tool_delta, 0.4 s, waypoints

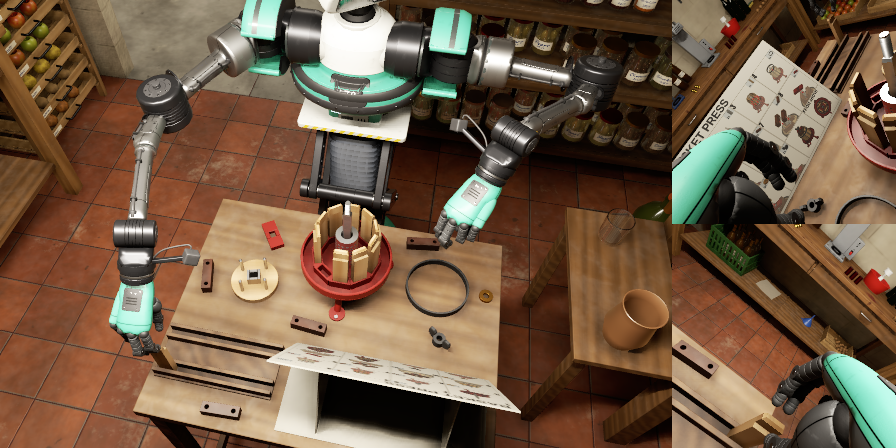R -348 982 450, 1 100 0, -14 1 -99, 26, tips 15 26 125, 23 67 126, 7 67 126, -10 40 66, -22 39 60. L 228 871 617, 0 100 -1, 69 1 72, 25, tips 15 -27 125, 24 -67 126, 6 -67 126, -10 -40 66, -22 -39 60. Base. Camera 1146, 0 81 59, 100 0 0

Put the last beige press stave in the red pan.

R493508507499499509501t500500500i500501500r500500499l500499499 L500500500500500500501t500500500i500501500m500500500r500500500l500500500 B500500500
